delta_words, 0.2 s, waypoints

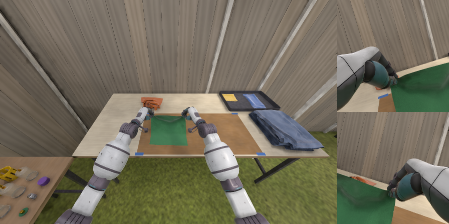R 125 606 639, -40 70 59, 0 -65 76, 0, tips 21 53 153, 33 64 155, 6 63 154. L -130 607 641, 39 70 60, 0 65 -76, 0, tips 21 -54 153, 30 -66 156, 6 -63 155. Base. Head 0 42. Camera 1552, 0 67 74, 100 0 0

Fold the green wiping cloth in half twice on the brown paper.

Rt504527488i496483492m501493496 Lt503474489i499520492m500508496 B501500500 E500500
